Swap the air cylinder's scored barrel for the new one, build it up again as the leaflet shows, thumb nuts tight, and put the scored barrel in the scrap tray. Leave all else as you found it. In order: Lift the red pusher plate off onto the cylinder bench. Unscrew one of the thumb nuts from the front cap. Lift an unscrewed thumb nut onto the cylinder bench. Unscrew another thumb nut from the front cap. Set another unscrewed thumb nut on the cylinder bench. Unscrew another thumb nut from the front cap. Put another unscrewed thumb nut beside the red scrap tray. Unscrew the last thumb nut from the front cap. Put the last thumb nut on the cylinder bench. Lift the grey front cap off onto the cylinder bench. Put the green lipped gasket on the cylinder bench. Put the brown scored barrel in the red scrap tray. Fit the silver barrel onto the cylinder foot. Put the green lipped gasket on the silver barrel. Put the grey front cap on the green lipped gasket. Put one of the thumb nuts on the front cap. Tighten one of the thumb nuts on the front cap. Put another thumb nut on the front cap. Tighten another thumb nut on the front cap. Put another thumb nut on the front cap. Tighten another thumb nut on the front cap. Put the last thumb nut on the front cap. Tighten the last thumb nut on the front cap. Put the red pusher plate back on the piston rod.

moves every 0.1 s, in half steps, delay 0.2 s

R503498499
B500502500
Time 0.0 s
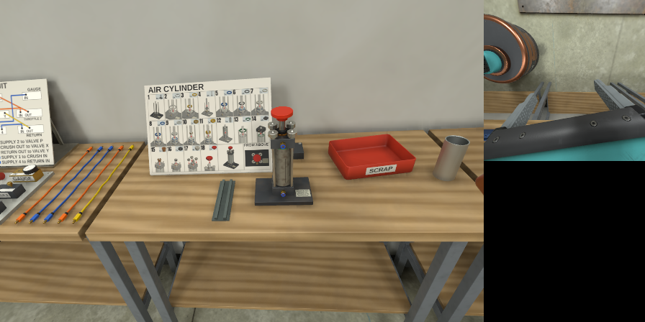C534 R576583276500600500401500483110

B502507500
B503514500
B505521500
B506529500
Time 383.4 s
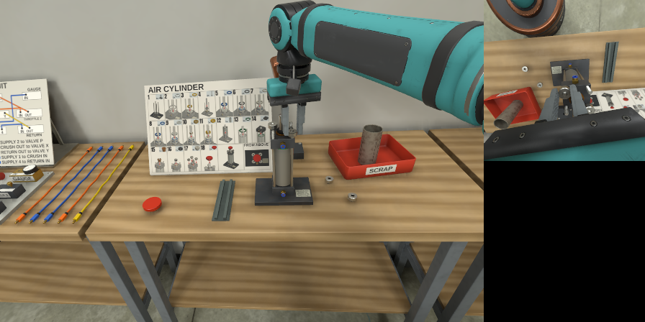C534 R523582396500600500400500503022

R504498498500396500506
R505498499500368500500
R504498500500358500500
R506498501500358500500
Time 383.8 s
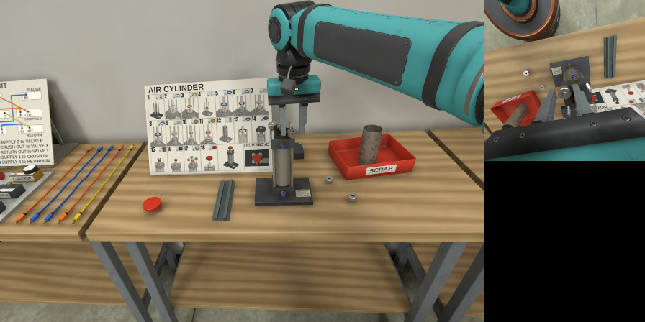C534 R523582396500600500401500485028

R504498500500356500500
R505498503500354500500
R503498502500352500500
R502498504499358502497
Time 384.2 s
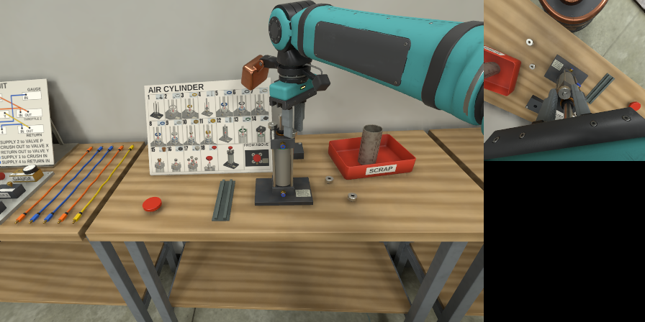C534 R524582397501600500441500419028

R502498501499426502500
R501498498499516502493
R500498496500594500500
R500498493500632500500
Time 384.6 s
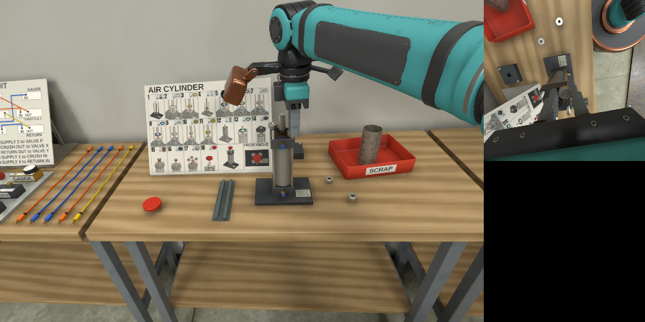C534 R524582397500600500502500400024

R499498495500644500500
R499498495500646500493
R499496495500644500500
R496498495500642500500
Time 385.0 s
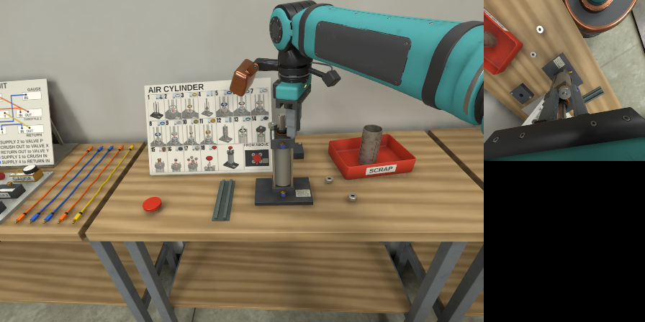C534 R524582397500600500438500422023

R496496495500644500504
R495496497500644500508
R498496496500590500500
R501498498500500500510
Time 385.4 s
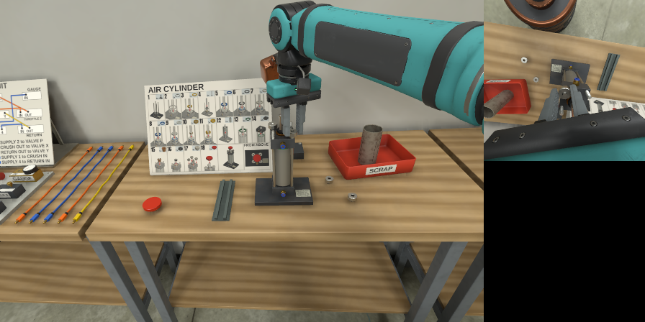C534 R523582396500600500400500491023

R504498498501420498506
R505498499501376498500
R505498499500362500500
R504498500500358500500
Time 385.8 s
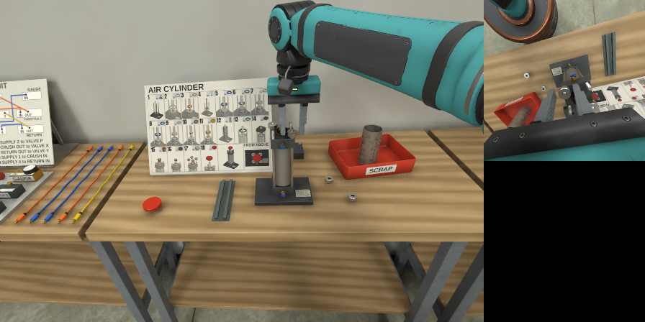C534 R523582396500600500400500493029

R506498501500356500500
R505498503500354500500
R503498502499354502500
R502498504499352502500
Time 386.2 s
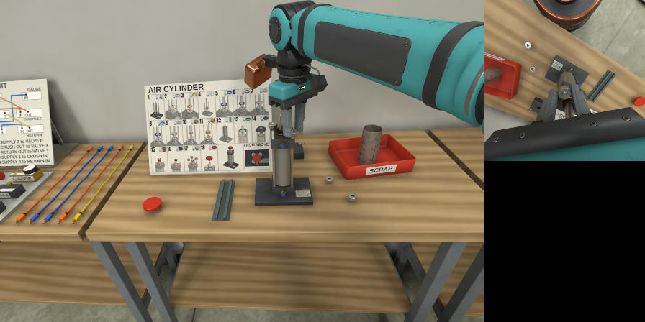C534 R524582397501600500435501424029

R502498501499394502496
R501498498500480500500
R500498496500566500493
R500498496500620500500
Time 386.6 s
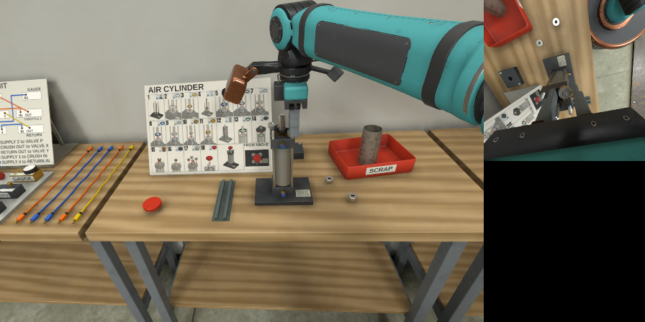C534 R524582397500600500502500400025

R500498493500642500500
R500498493500646500500
R499498495500644500494
R497498493500642500500
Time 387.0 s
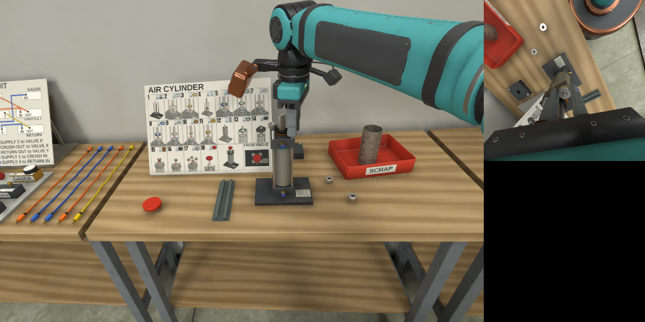C534 R524582397500600500444500417022

R496498495500642500500
R496498495500644500500
R498498496500622500510
R499498497500548500506
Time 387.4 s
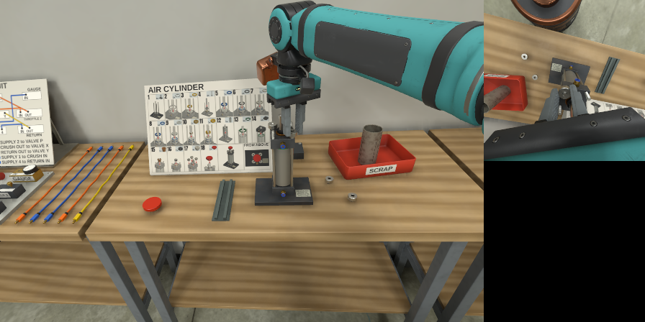C534 R524582397500600500402500482022

R502498497500470500500
R503498499500412500500
R504500500500386500500
R503500502500380500500
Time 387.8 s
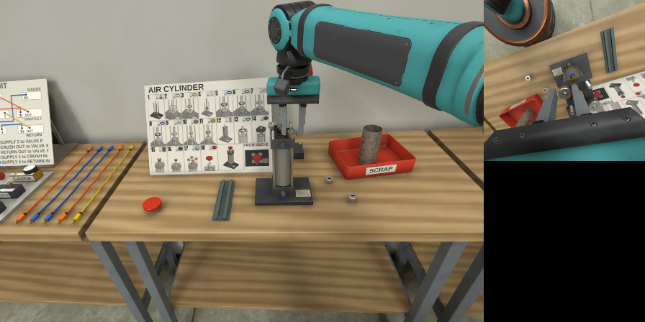C534 R523582396500600500400500506028

R503500502500378500500
R502500501500378500500
R502500501500378500500
R502500501500380500500
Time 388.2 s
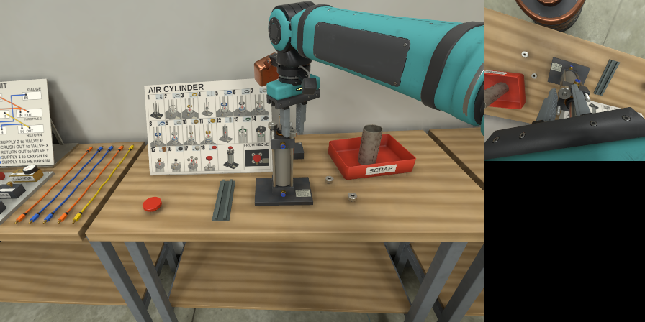C534 R524582397501600500418500443028

R500500500499390502500
R500500500499424502500
hold
hold
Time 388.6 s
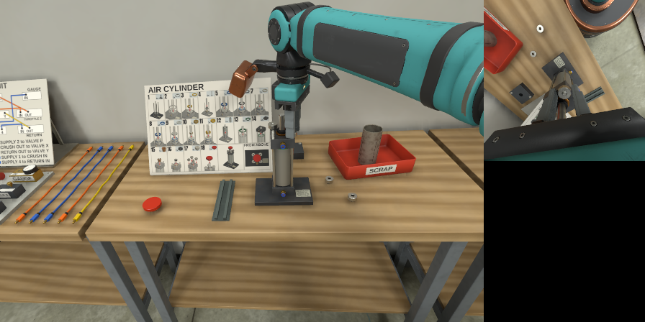C534 R524583397501600500469500405028

R501498498500498500472
hold
hold
hold
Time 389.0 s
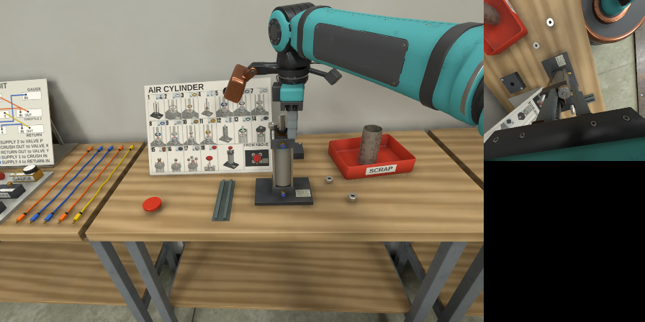C534 R524583397500600500479500402024

hold
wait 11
R502498497500536500500
R502498497500572500500
R502498497500602500500
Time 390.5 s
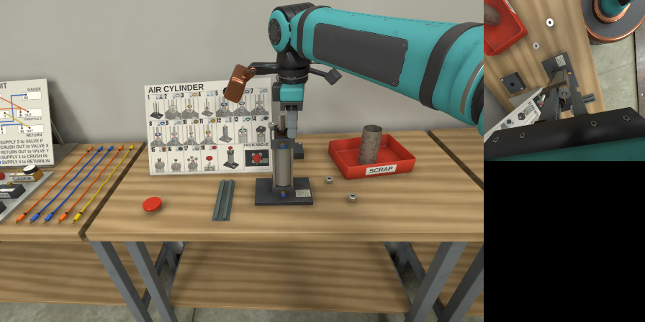C534 R524583397500600500476500403023

R500498496500612500500
R500498496500616500500
R500498496500616500500
R499498497500618500500
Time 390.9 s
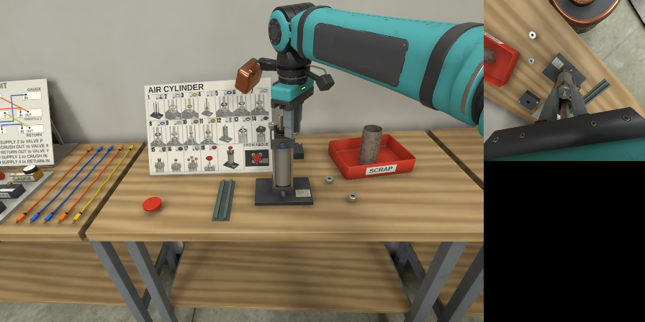C534 R524583397500600500426500433023

R499498497500612500500
R499498497500582500500
hold
hold
